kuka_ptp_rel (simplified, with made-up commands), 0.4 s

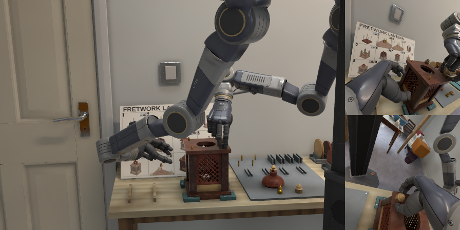R joints 7 34 -43 73 61 -101 -89, 390 10 186, 0 0 -100, -65 76 0, 34, tips 15 22 125, 23 71 125, 6 72 125, -10 40 66, -22 39 59. L joints 22 38 8 23 65 -93 -60, 502 166 144, -35 -80 -49, -84 51 -22, 51, tips 15 -14 125, 24 -80 126, 6 -80 126, -10 -40 66, -21 -39 59. Torso joints 772. Base. Camera -662 887 581, 82 -53 -21, -54 -84 -3

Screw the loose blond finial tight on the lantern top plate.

R: PTP_REL {A1 -0.09, A2 0.10, A3 0.00, A4 -0.05, A5 -0.01, A6 -0.03, A7 -0.14}
R: GRIP(24.3)
R: SET_thumb({thumb_x -0.2, thumb_y 5.9, thumb_z 0.0})
R: SET_index({index_x 0.0, index_y -5.1, index_z 0.0})
R: SET_middle({middle_x 0.0, middle_y -5.0, middle_z 0.0})
L: PTP_REL {A1 0.05, A2 0.24, A3 -0.02, A4 -0.48, A5 -0.03, A6 0.08, A7 -0.17}
L: GRIP(51.4)
